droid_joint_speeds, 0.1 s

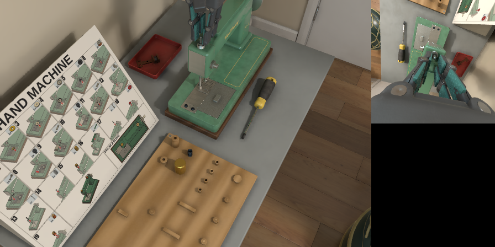R joints 106 23 82 72 105 92 -29, 892 -56 235, 1 1 -100, 98 -22 0, 17. Torso joints 528. Base. Camera 727 606 840, 17 -54 -82, -96 -30 -1

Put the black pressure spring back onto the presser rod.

[0.04, 0.00, 0.01, 0.01, 0.02, 0.03, 0.01, 0.85, 0.001, 0.000, 0.000, 0.00]
